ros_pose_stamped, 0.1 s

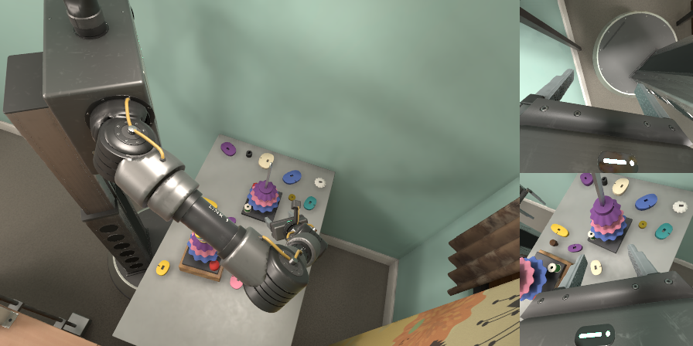R 452 -281 933, 0 69 -72, 100 0 0, 74. L 43 164 671, 30 -22 -93, -86 -48 -16, 110. Base. Camera 150 -684 1967, 24 48 -84, 95 -30 9
right_pose: {position: {x: 0.4524, y: -0.2814, z: 0.9327}, orientation: {x: -0.655, y: -0.657, z: -0.263, w: 0.264}}
right_gripper: {position: 0.0737}
left_pose: {position: {x: 0.0426, y: 0.1643, z: 0.6711}, orientation: {x: 0.839, y: -0.511, z: 0.186, w: 0.015}}
left_gripper: {position: 0.1100}
base: {forward: 0.0000, left: 0.0000, turn_left: 0.000}

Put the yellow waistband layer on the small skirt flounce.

right_pose: {position: {x: 0.4508, y: -0.2881, z: 0.9313}, orientation: {x: -0.656, y: -0.657, z: -0.264, w: 0.263}}
left_pose: {position: {x: 0.0434, y: 0.1643, z: 0.6709}, orientation: {x: 0.839, y: -0.511, z: 0.186, w: 0.015}}
